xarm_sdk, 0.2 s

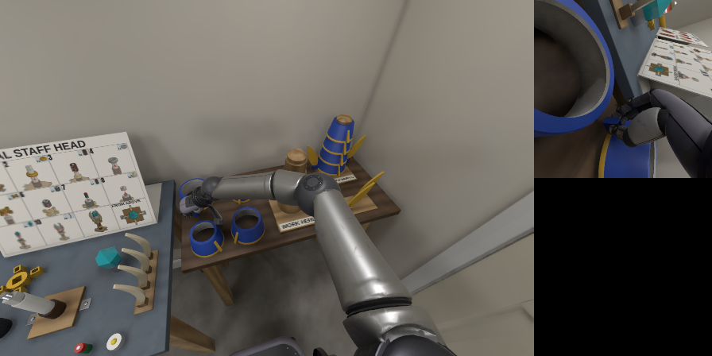R 581 120 38, 37 -2 -93, 7 100 0, 6, tips 13 28 104, 20 47 105, 5 47 105, -8 36 47. Base. Head -15 46. Camera 129 -22 627, 67 -18 -72, -26 -97 0
arm.set_servo_cartesian([581.5, 120.3, 38.2, 179.9, 22.0, 175.9])
arm.set_gripper_position(68)
arm.move_thumb(12.6, 28.1, 103.7)
arm.move_index(19.9, 46.8, 105.2)
arm.move_middle(5.4, 47.5, 104.8)
arm.move_ring(-8.4, 35.9, 46.7)
base.move(0.0, 0.0, 0.0)
head.move(-15.0, 46.0)

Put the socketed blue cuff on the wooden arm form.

arm.set_servo_cartesian([581.4, 120.1, 41.4, 179.9, 22.1, 175.9])
arm.set_gripper_position(0)
arm.move_thumb(18.7, 66.3, 80.2)
arm.move_index(15.7, 26.0, 94.4)
arm.move_middle(3.4, 29.4, 93.9)
arm.move_ring(-8.4, 36.0, 46.6)
